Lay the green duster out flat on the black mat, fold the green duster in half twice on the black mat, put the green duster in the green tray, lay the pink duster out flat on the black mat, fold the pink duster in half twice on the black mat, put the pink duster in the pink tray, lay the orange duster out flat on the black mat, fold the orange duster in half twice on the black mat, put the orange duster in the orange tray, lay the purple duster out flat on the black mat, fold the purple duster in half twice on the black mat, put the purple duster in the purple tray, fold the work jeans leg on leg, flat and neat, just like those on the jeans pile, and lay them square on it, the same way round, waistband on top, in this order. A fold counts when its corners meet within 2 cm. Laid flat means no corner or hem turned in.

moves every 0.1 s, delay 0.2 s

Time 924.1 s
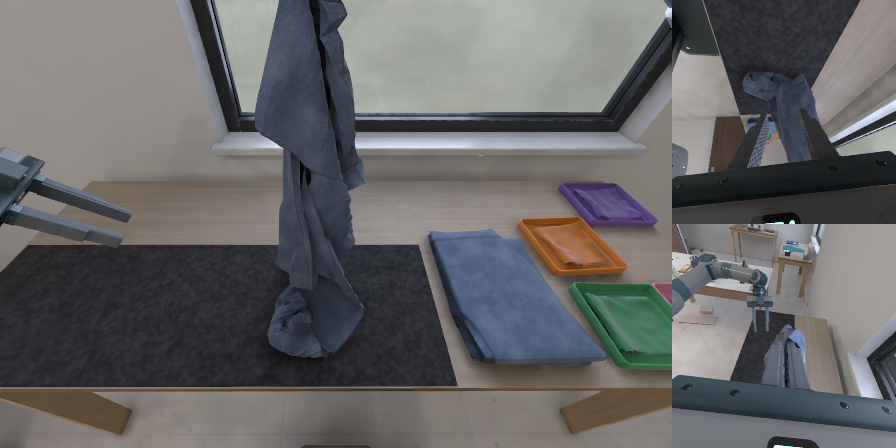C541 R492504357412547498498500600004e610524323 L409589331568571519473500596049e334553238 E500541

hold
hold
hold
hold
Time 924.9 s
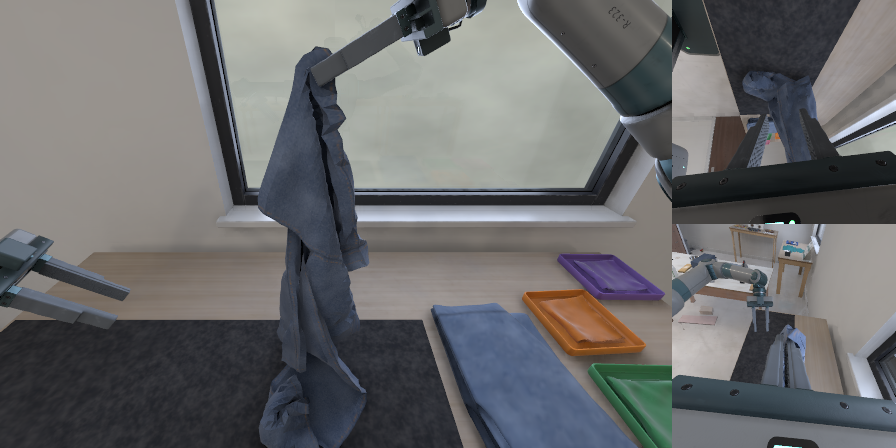C532 R492508356412547498498501600004e610527321 L409592329568571519473500596049e334557237 E500532

hold
hold
hold
hold
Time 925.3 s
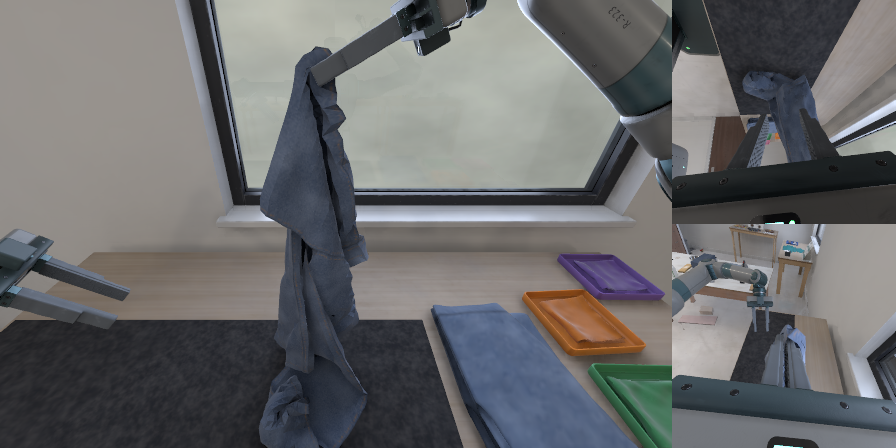C532 R492508356412547498498500600004e610527321 L409592329568571519473500596049e334557237 E500532

hold
hold
hold
hold
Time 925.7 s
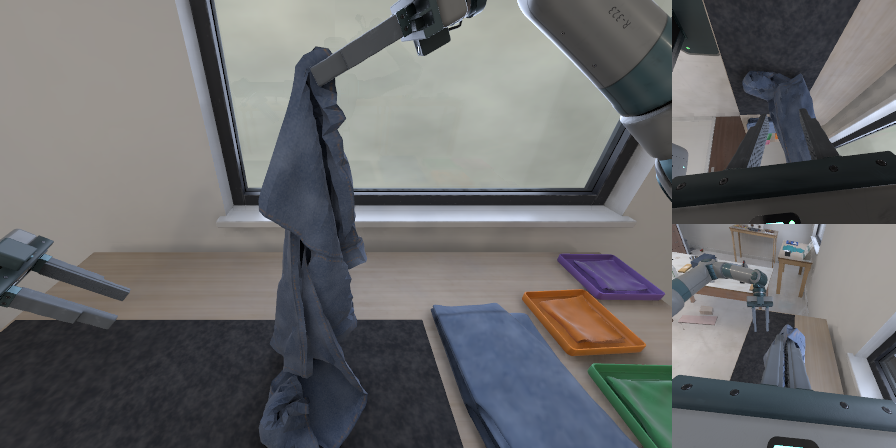C532 R492508356412547498498500600004e610527321 L409592329568571519473500596049e334557237 E500532

hold
hold
hold
hold
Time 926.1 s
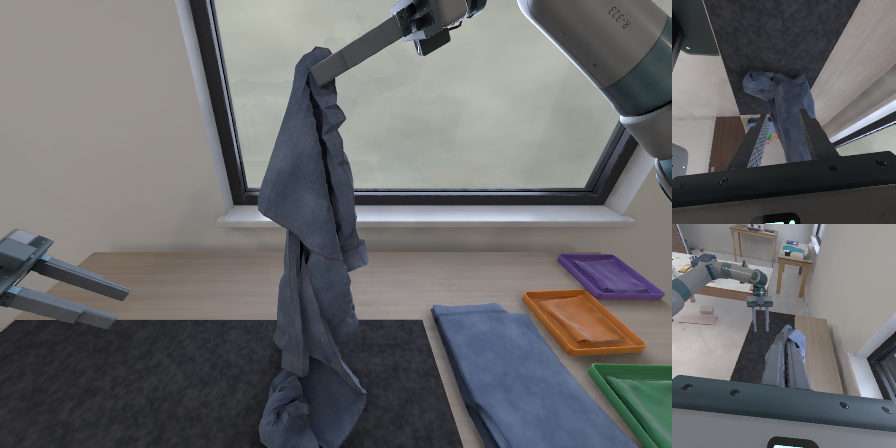C532 R492508356412547498498501600004e610527321 L409592329568571519473500596049e334557237 E500532

hold
hold
hold
hold
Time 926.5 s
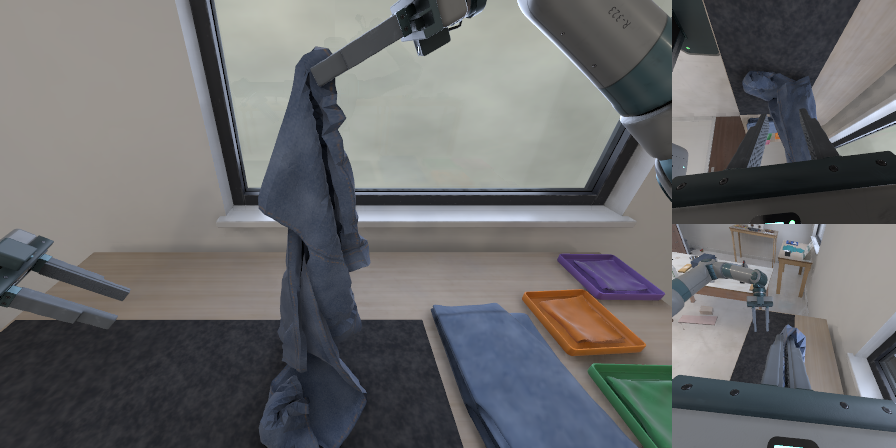C532 R492508356412547498498501600004e610527321 L409592329568571519473500596049e334557237 E500532

hold
hold
hold
hold
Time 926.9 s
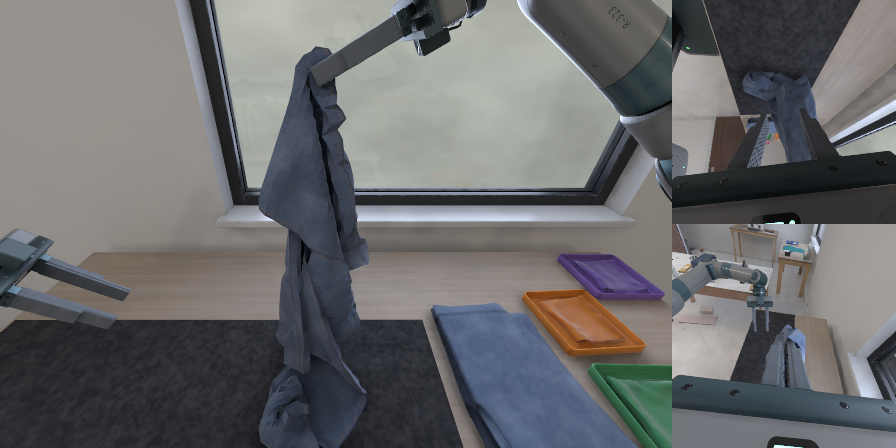C532 R492508356412547498498500600004e610527321 L409592329568571519473500596049e334557237 E500532

hold
hold
hold
hold
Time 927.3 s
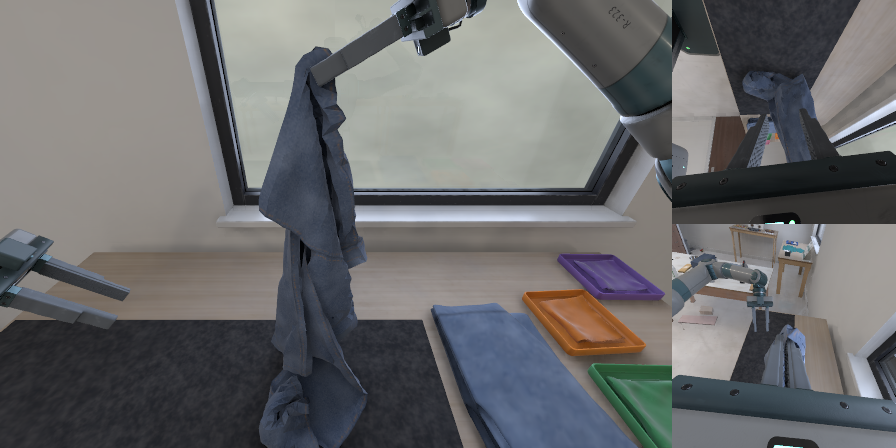C532 R492508356412547498498500600004e610527321 L409592329568571519473500596049e334557237 E500532

hold
hold
hold
hold
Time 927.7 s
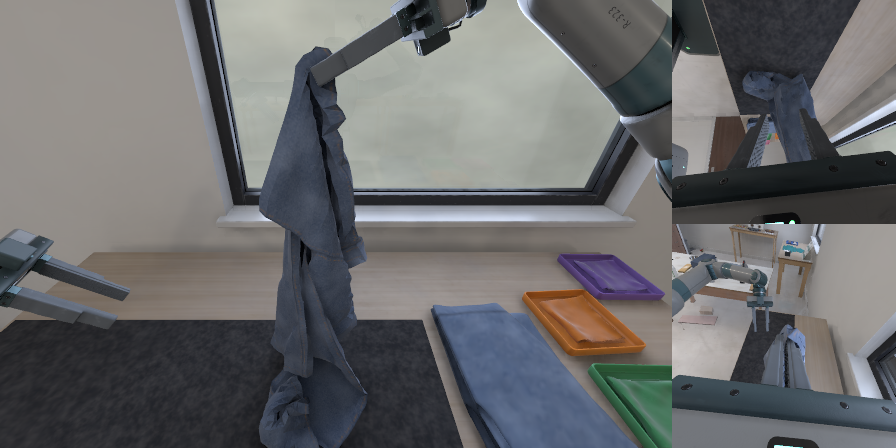C532 R492508356412547498498500600004e610527321 L409592329568571519473500596049e334557237 E500532

hold
hold
hold
hold
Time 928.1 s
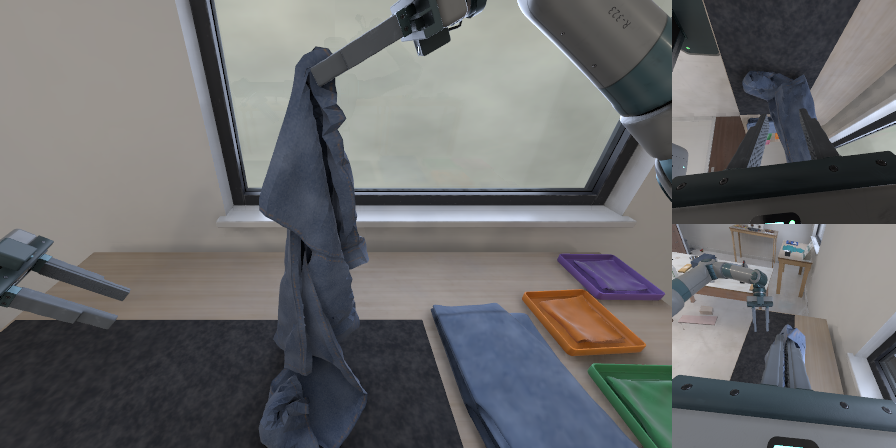C532 R492508356412547498498501600004e610527321 L409592329568571519473500596049e334557237 E500532

hold
hold
hold
hold
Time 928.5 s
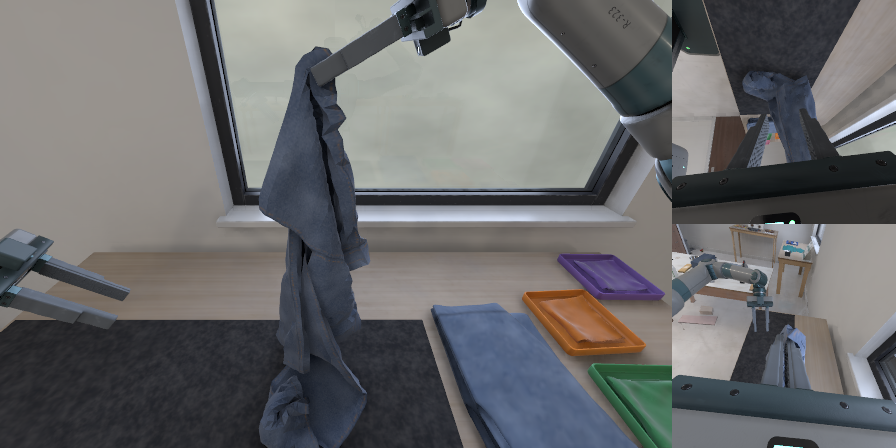C532 R492508356412547498498501600004e610527321 L409592329568571519473500596049e334557237 E500532

hold
hold
hold
hold
hold
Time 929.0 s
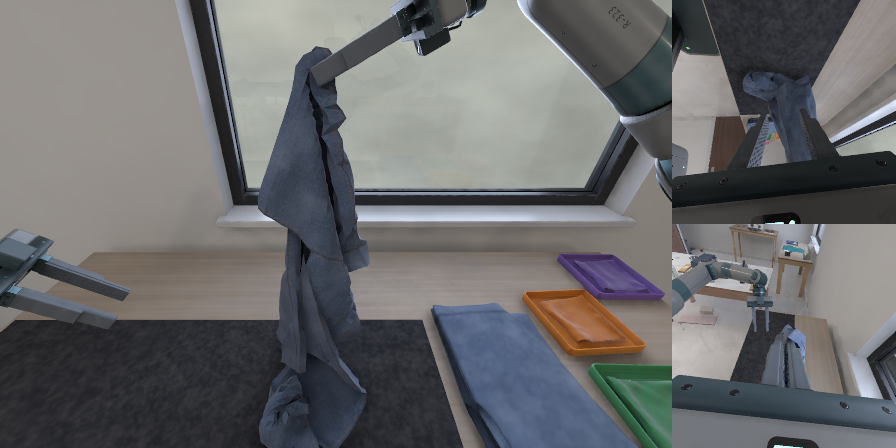C532 R492508356412547498498500600004e610527321 L409592329568571519473500596049e334557237 E500532

hold
hold
hold
hold
